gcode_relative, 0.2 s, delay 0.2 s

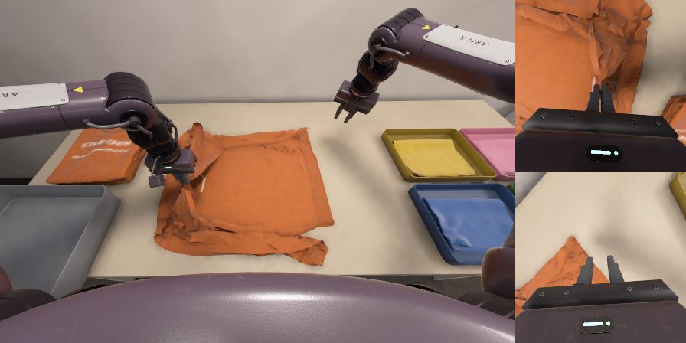R 656 -311 164, 26 0 -96, -48 -87 -13, 26. L 423 210 120, 3 0 -100, 0 100 0, 3. Base. Head 0 55. Camera 127 -14 591, 57 1 -82, 0 -100 -1

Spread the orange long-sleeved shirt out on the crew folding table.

T2 G91 G1 X17.1 Y-8.2 Z27.1 A0.0 B-1.7 C0.0 S0.0
